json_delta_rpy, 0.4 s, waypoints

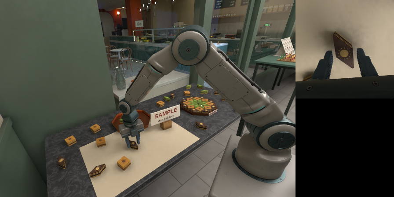R 555 160 892, 1 0 -100, -45 -89 0, 43. Base. Camera 134 538 1415, 57 -70 -44, -79 -61 -6

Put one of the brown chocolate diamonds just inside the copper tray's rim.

{"arm": {"position": {"x": 0.2, "y": 0.4, "z": 6.4}, "grip": 0.24}}
